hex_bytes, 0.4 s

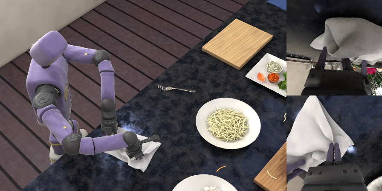R -105 1402 864, 16 98 15, 44 7 -89, 2. L -241 1413 954, -3 87 -49, 100 0 -4, 36. Camera 1440, -5 75 65, 100 6 0

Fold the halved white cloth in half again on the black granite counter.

800800800800800800FFF8007F880A8008008007D3
